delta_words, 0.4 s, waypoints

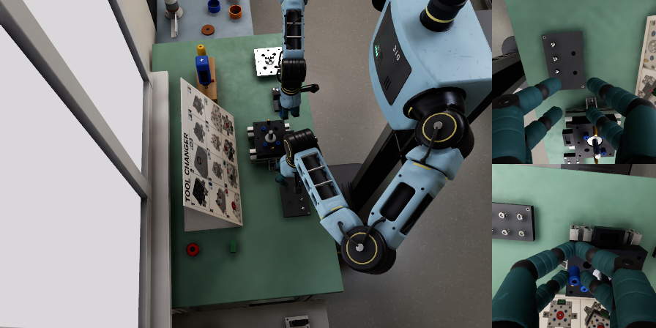R 113 1133 702, 0 100 0, 18 0 -98, 0, tips 19 -4 130, 19 7 130, -19 13 131, -19 -12 131. L 114 1089 443, 0 100 0, -100 0 0, 26, tips 19 21 131, 19 -21 131, -19 -21 131, -19 21 131. Base. Camera 2106, -2 91 41, 100 2 0

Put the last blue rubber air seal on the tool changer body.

R left 18 down 26 near 24 tipaway 0 open 1t500508496i500487493m500485493r500516493 L open 1t500500499i500500500m500500500r500500500 B500500500
